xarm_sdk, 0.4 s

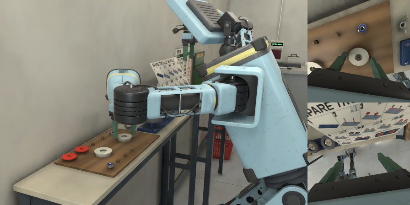R 365 -300 285, 0 0 -100, 0 -100 0, 110. L 462 226 26, 0 0 -100, -50 -86 0, 70. Base. Camera -41 1190 421, 36 -90 -24, -93 -38 2
right.set_servo_cartesian([365.5, -300.4, 284.9, 180.0, 0.0, 0.0])
right.set_gripper_position(850)
left.set_servo_cartesian([462.0, 225.5, 26.2, -179.9, -0.2, -30.2])
left.set_gripper_position(541)
base.move(0.0, 0.0, 0.0)

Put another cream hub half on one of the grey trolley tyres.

right.set_servo_cartesian([365.4, -300.4, 284.9, 180.0, 0.0, 0.0])
left.set_servo_cartesian([462.0, 225.5, 21.2, -180.0, -0.3, -30.1])
base.move(-0.1, 0.2, 0.0)
